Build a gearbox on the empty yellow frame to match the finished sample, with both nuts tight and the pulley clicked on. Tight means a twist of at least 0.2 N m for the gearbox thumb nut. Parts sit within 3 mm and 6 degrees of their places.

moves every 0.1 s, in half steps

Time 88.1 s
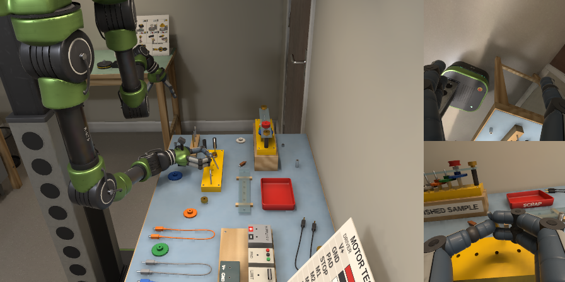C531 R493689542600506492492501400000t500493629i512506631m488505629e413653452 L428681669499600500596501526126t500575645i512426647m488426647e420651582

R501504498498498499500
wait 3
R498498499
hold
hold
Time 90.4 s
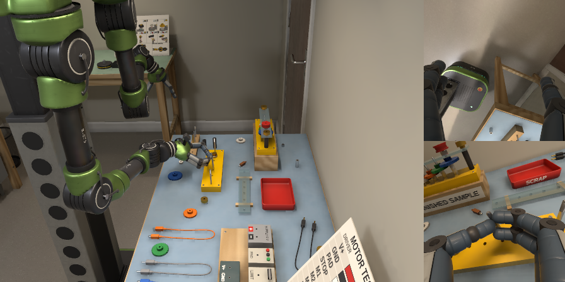C531 R493689542594535497490518402000t500493629i512506631m488505629e412652447 L428682669499600500596501526126t500575645i512426647m488426647e420651582

R498500499510500513500
R498500499509500510500
R499500497507500510500
R499500497506500507500
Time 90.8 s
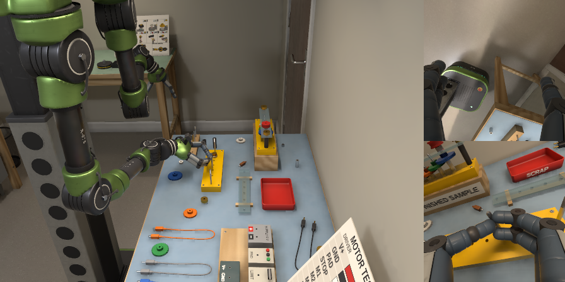C531 R492690543591542499489523403000t500493629i512506631m488505629e411652446 L428682669499600500596501526126t500575645i512426647m488426647e420651582

hold
hold
hold
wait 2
R500500500503500499500
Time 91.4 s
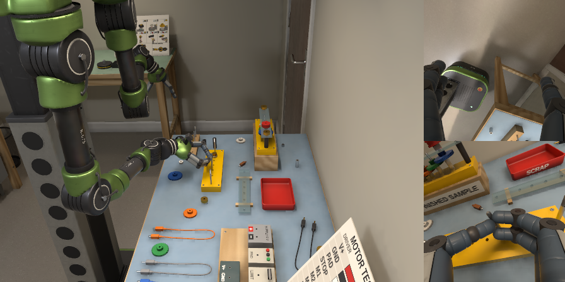C531 R492690542590543500488524404000t500493629i512506631m488505629e411652446 L428682669499600500596501526126t500575645i512426647m488426647e420651582

R501502498505500498500
R501502498505500498500
R501502498505500498500
R500502500
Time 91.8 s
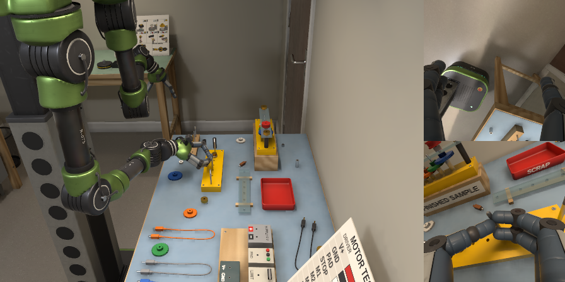C531 R493690542591543501488527404000t500493629i512506631m488505629e411652446 L428682669499600500596501526126t500575645i512426647m488426647e420651582

R500500500504500500500
R498500499503500499500
hold
hold
